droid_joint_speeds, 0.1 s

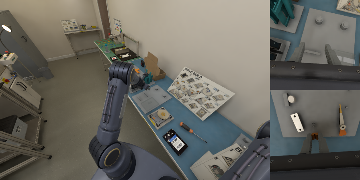R joints 9 54 -58 76 36 56 142, 445 -543 46, 0 0 -100, -44 -90 0, 15. L joints -11 45 -31 89 65 24 93, 652 246 127, 60 -22 -77, -34 -94 0, 50. Torso joints 580. Camera 45 39 736, 61 34 -71, 49 -87 0

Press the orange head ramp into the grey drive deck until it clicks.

[-0.12, -0.15, -0.11, -0.02, -0.11, 0.18, 0.07, 0.93, 0.00, 0.00, 0.00, 0.00, 0.00, 0.00, 0.00, 0.54, 0.000]
